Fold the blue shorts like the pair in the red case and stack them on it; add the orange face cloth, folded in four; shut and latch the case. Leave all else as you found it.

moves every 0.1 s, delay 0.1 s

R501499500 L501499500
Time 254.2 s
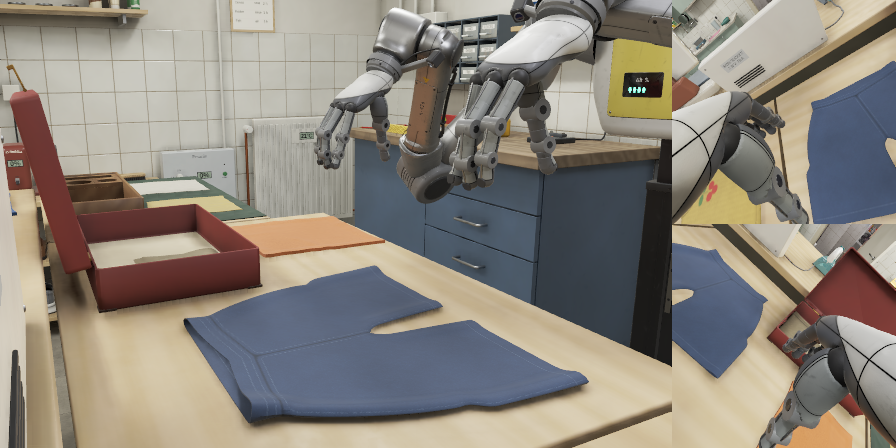C513 R511533510500600500420500439104t509490633i525612635m507613635r489613631e549550578 L543521402500600500579500561104t509510633i525388635m506387635r489387631e637501375

R497499501e497496505
R491499502e493489515
R484499503e489481523
R477499504e486475528
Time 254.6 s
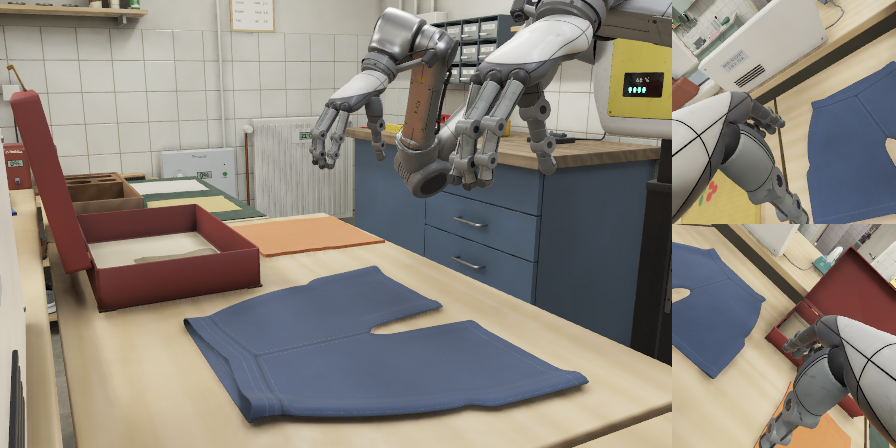C513 R508533510500600500421500439104t509490633i525612635m507613635r489613631e548547581 L543521402500600500579500561104t509510633i525388635m506387635r489387631e636501375

R472498504e486472528
R469498505e488478518
R467498505e491487507
R467498505e493492500
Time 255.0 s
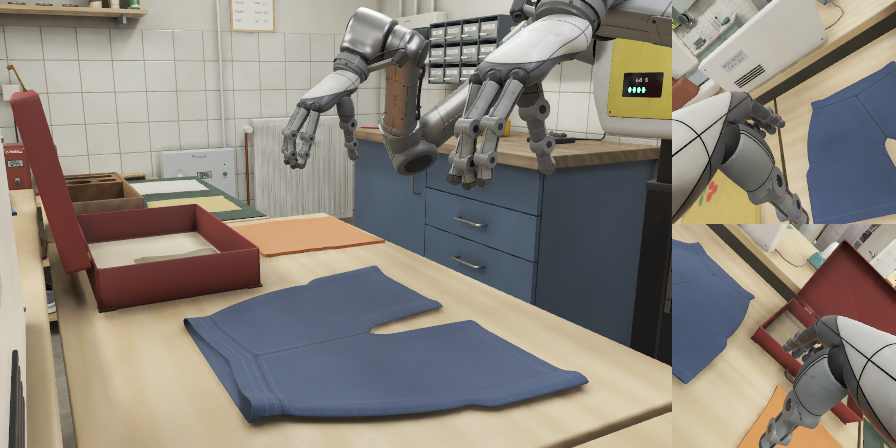C513 R495533512501600501421501439104t509490633i525612635m507613635r489613631e542537591 L543522402500600500579500561104t509510633i525388635m506387635r489387631e636501375

R467497505
R468498505
R467498505
R467498505
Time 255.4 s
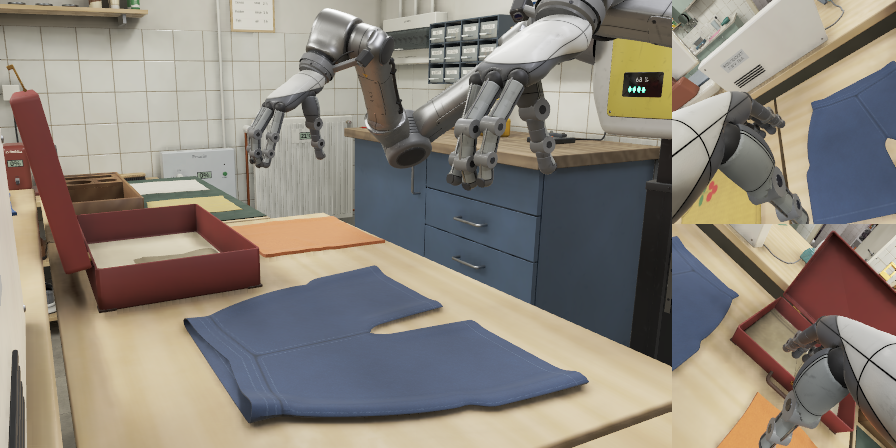C513 R480532514501600500421501439104t509490633i525612635m507613635r489613631e538533591 L543521402500600500579500561104t509510633i525388635m506387635r489387631e636501375

R467498505 L502499500
R468498505
R468497505
R467498505
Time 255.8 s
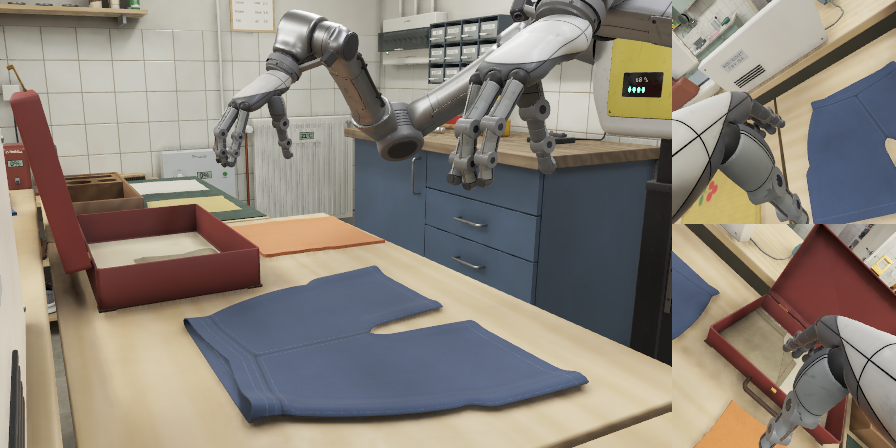C513 R465532516501600500421501439104t509490633i525612635m507613635r489613631e534528589 L543521402500600500579500561104t509510633i525388635m506387635r489387631e637501375

R467498505
R467498505
R470498504
R474498504
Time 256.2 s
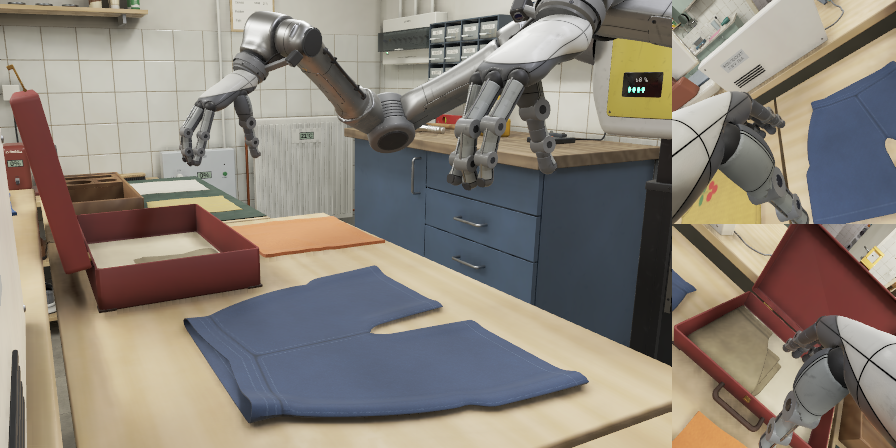C513 R451532519501600500421501439104t509490633i525612635m507613635r489613631e529523585 L543521402500600500579500561104t509510633i525388635m506387635r489387631e637501375

R480498503
R485498502
R492498501
hold
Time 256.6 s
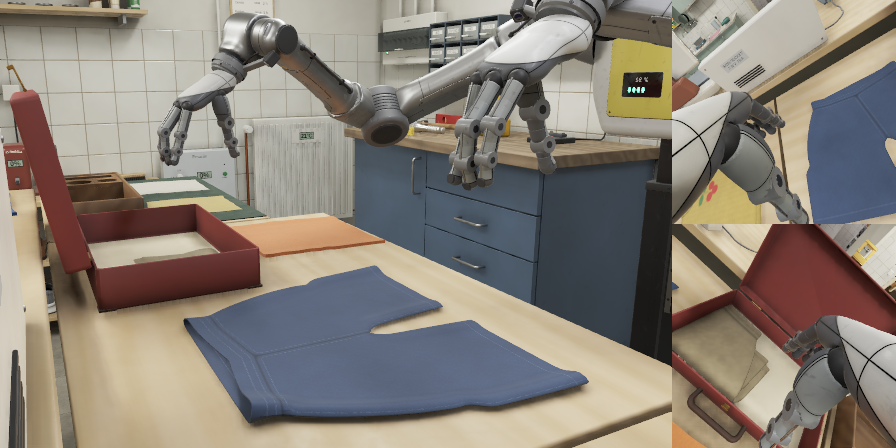C513 R442532520501600500421501439104t509490633i525612635m507613635r489613631e526519582 L543521402500600500579500561104t509510633i525388635m506387635r489387631e637501375

R501498500
hold
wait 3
R503497499
hold
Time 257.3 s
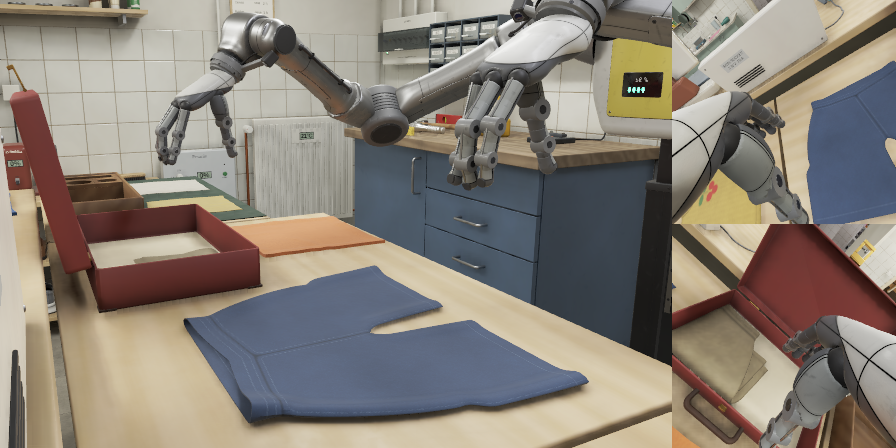C513 R442532520500600500420500439104t509490633i525612635m507613635r489613631e525519582 L543521402500600500579500561104t509510633i525388635m506387635r489387631e637501375

hold
hold
B501500499
B507500491
B518499478
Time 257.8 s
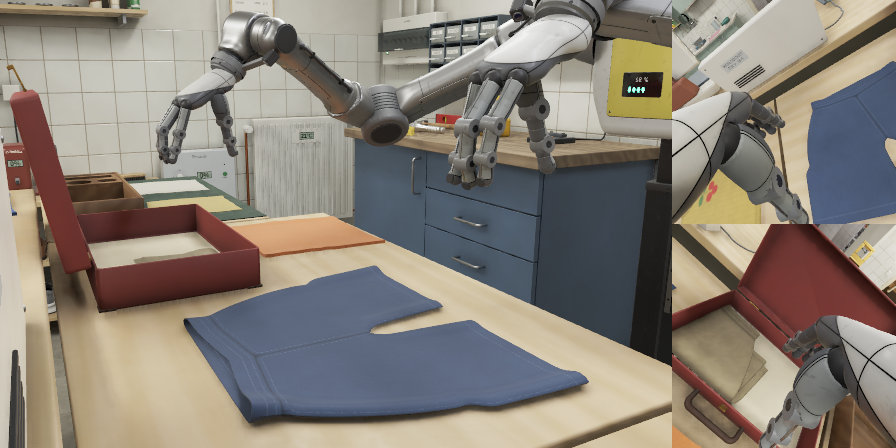C513 R442531520500600500420500440104t509490633i525612635m507613635r489613631e525519582 L542521402500600500580500560104t509510633i525388635m506387635r489387631e636501375

B530497465
B538496455
B542496449
B543496448
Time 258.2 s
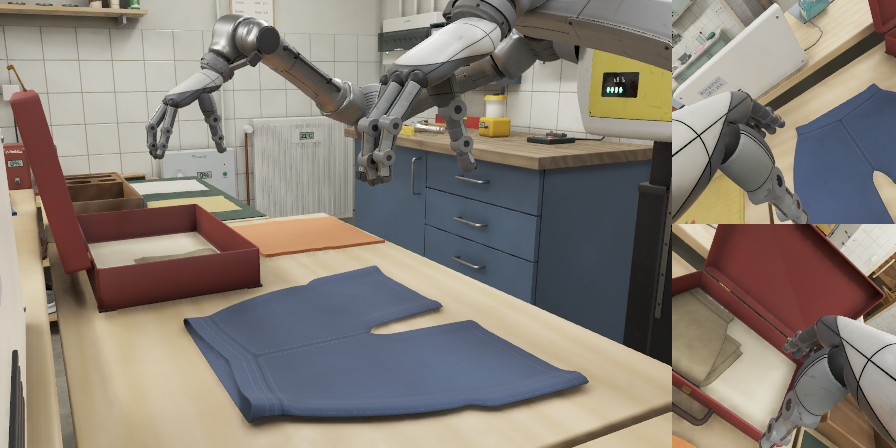C513 R431532537500600500414500449104t509490633i525612635m507613635r489613631e522519588 L518522409500600500586500551104t509510633i525388635m506387635r489387631e613501372

B539496452
B532497461
B522498473
B510499487
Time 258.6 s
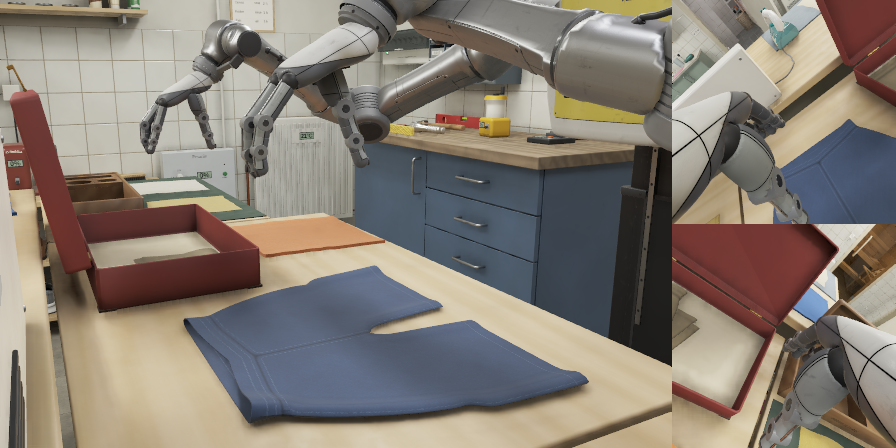C513 R422532560500600500408500461104t509490633i525612635m507613635r489613631e519519599 L491522421501600500592500539104t509510633i525388635m507387635r489387631e578501372

hold
hold
hold
hold
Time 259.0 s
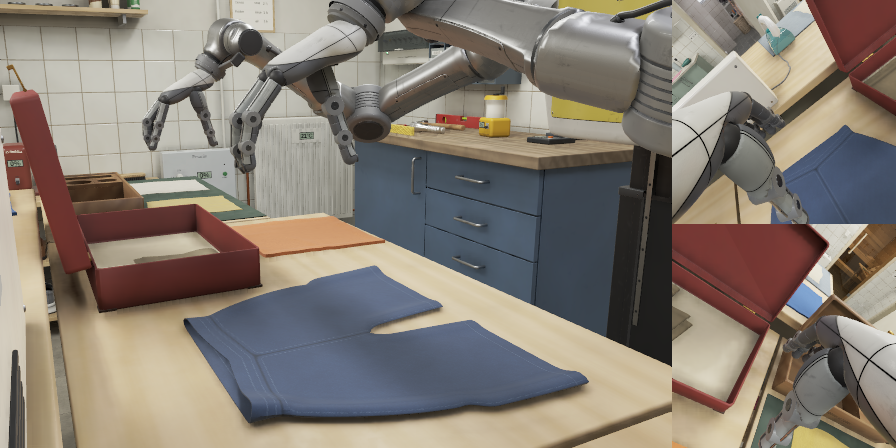C513 R423531562500600500407500462104t509490633i525612635m507613635r489613631e519519601 L490521422500600500592500538104t509510633i525388635m506387635r489387631e573501372

hold
hold
hold
hold
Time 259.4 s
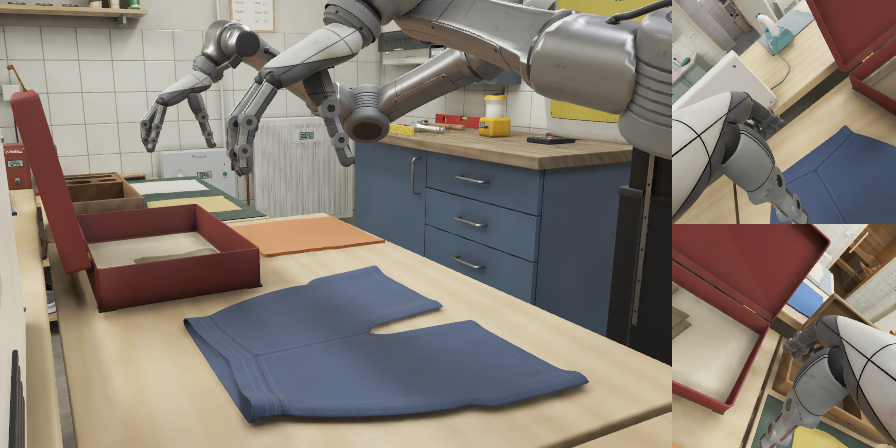C513 R422532562500600500408500462104t509490633i525612635m507613635r489613631e519519600 L489522422500600500592500538104t509510633i525388635m506387635r489387631e573501372

hold
R507499494500499500500t500501500i500499500m500499500r500499500 L501501498500501500500t500499500i500501500m500501500r500501500
R513499488500497500500t501504501i500495501m500495500r500495500 L501502496500503500500t501495501i500505501m500505500r500505500
R520499482500495500500t501508500i500492500m500492500r500492500 L502502494500505500500t501492500i500508500m500508500r500508500
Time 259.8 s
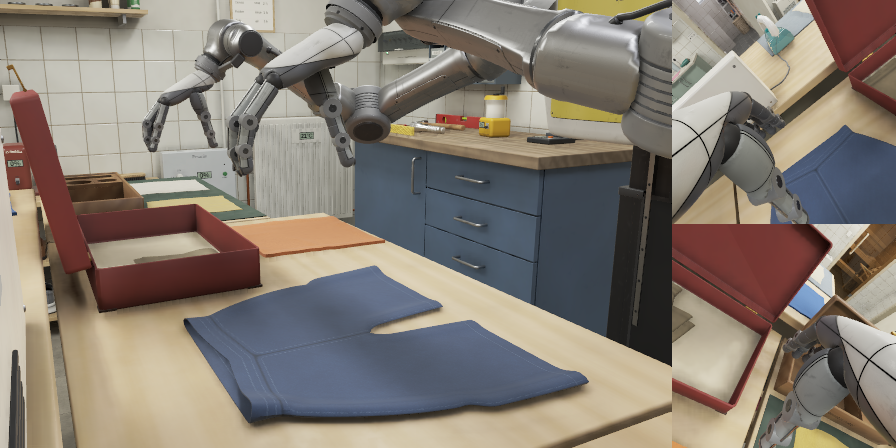C513 R423532561500600500408500461104t509490633i525612635m507613635r489613631e519520600 L489522422500600500593500538104t509510633i525388635m506388635r489387631e573501372

R526499477500494500500t502510500i500491500m500490500r500490500 L502503493500506500500t502491500i500509500m500510500r500510500
R529500473500494500500t502510500i500491500m500490500r500490500 L501504492500507501500t502490500i500509500m500510500r500510500
R530501472500493500500t502510500i500491500m500489500r500490500 L501505491500507501500t502490500i500509500m500511500r500510500
R531501471500493499500t502510500i500490500m500489500r500490500 L501505490500507500500t502490500i500510500m500511500r500511500
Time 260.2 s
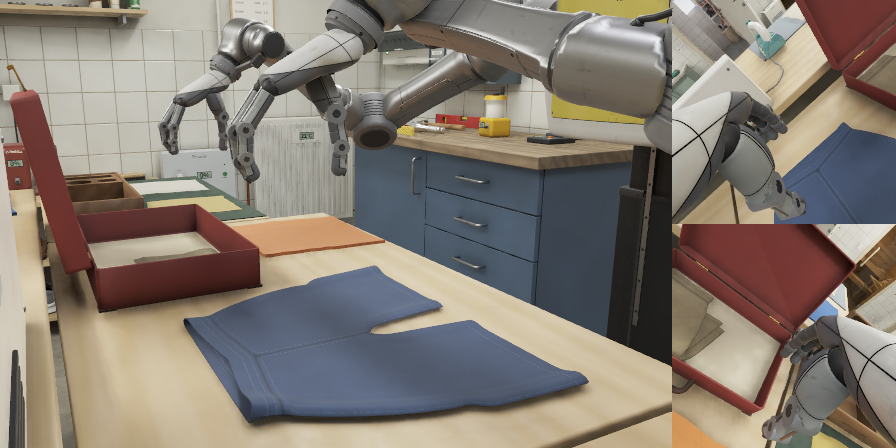C513 R433532552499600500411500454083t511502634i525601636m506601635r489601631e522524601 L489523419500600500596500529083t511499634i525399635m506399635r489399631e576501369

R532500471500493499500t502510500i500489500m500489500r500489500 L500504491501507500500t502490500i500511500m500511500r500511500
R532500471500493499500t502510500i500489500m500490500r500489500 L501504491501507500500t502490500i500511500m500511500r500511500
R531500470499492499500t502511500i500489500m500490500r500489500 L501505491500507501500t502489500i500511500m500511500r500510500
R531500470499492499500t500504500i500498500m500499500r500495500 L501505491500507501500t500496500i500502500m500501500r500505500
